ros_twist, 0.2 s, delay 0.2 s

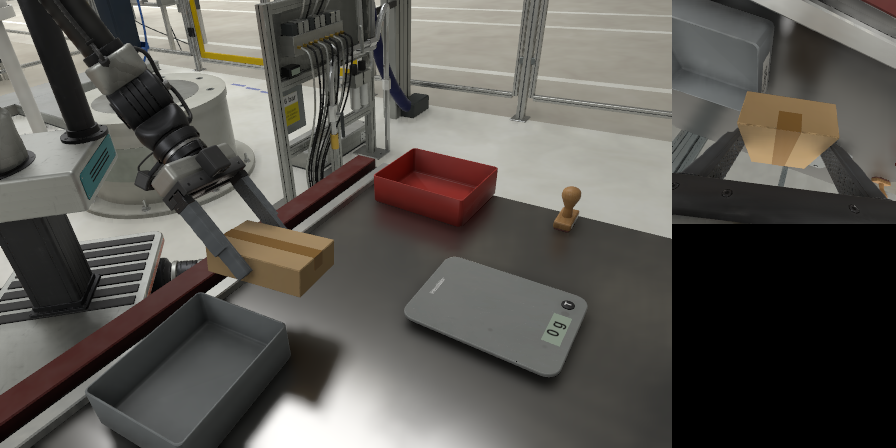R 323 481 117, 49 51 -71, -82 56 -16, 98. Camera 896 529 512, -84 9 -54, 15 99 -7

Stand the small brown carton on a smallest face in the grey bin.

twist: {linear: {x: 0.093, y: -0.081, z: 0.089}, angular: {x: -0.80, y: -0.86, z: 1.20}}
gripper: {position: 0.088}
